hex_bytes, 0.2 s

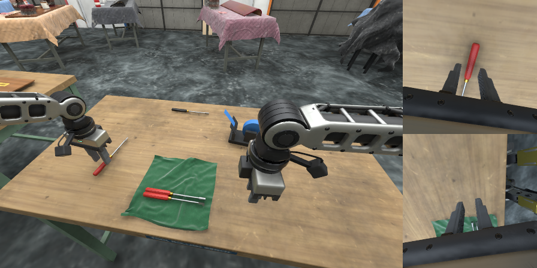R 121 376 203, 0 100 0, -9 0 -100, 22. L -331 443 358, 1 100 0, -96 1 28, 33. Base. Camera 1326, 0 68 73, 100 0 0

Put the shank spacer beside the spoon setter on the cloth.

800800800800800800CD87F77F286A800800800BAF800800800
